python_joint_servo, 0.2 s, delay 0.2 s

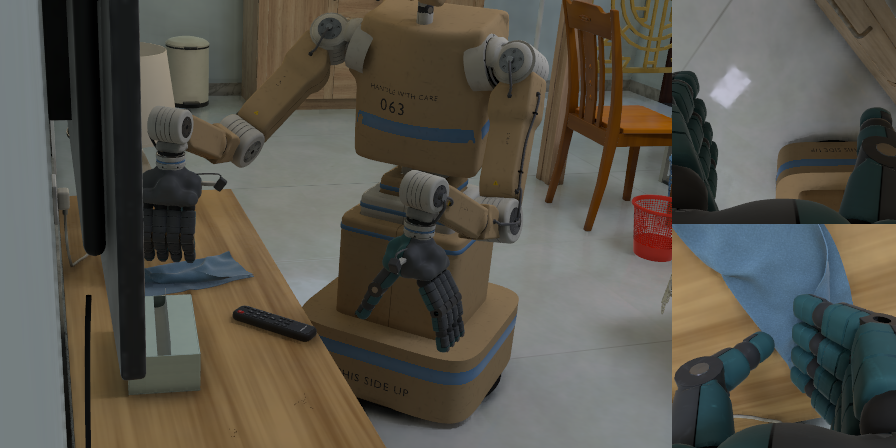R joints 56 26 75 26 -114 -18, 679 -304 524, 1 1 -100, 88 47 1, 18, tips 0 -24 180, 43 19 183, 14 19 183, -14 19 183, -43 19 183. L joints 41 11 96 12 -115 103, 600 214 466, 7 0 -100, 0 -100 0, 156, tips 0 97 180, 43 -93 183, 14 -93 183, -14 -93 183, -43 -93 183. Torso joints 164. Camera 2082 771 1268, -84 -41 -36, -46 89 6
right.servo_j([0.971, 0.461, 1.308, 0.459, -1.982, -0.317])
right.gripper.move(0.018)
right.move_thumb(0.000, -0.024, 0.180)
right.move_index(0.043, 0.019, 0.183)
right.move_middle(0.014, 0.019, 0.183)
right.move_ring(-0.014, 0.019, 0.183)
right.move_little(-0.043, 0.019, 0.183)
left.servo_j([0.713, 0.196, 1.673, 0.207, -2.011, 1.801])
left.gripper.move(0.156)
left.move_thumb(0.000, 0.097, 0.180)
left.move_index(0.043, -0.093, 0.183)
left.move_middle(0.014, -0.093, 0.183)
left.move_ring(-0.014, -0.093, 0.183)
left.move_little(-0.043, -0.093, 0.183)
torso.move(0.164)

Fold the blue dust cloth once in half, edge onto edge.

right.servo_j([0.946, 0.449, 1.314, 0.446, -1.952, -0.322])
right.gripper.move(0.009)
right.move_thumb(0.000, -0.019, 0.180)
right.move_index(0.043, 0.016, 0.183)
right.move_middle(0.014, 0.016, 0.183)
right.move_ring(-0.014, 0.016, 0.183)
right.move_little(-0.043, 0.016, 0.183)
